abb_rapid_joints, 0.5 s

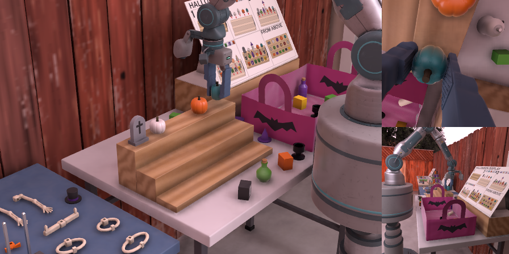R joints -3 34 111 0 34 98, 538 23 169, 0 0 -100, 100 -9 0, 37. Torso joints 208. Base. Camera -425 1415 861, 54 -72 -43, -80 -60 -1
MoveAbsJ [-2.5,34.5,111.3,0.2,34.3,97.6], vmax, fine, tool0;
g_MoveTo 37.5;
Set_torso [208.3];
Set_base [0.0,0.0,0.0];

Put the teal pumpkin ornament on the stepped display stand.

MoveAbsJ [-2.7,36.7,111.1,0.0,31.9,97.8], vmax, fine, tool0;
g_MoveTo 28.8;
Set_base [0.2,0.2,0.0];
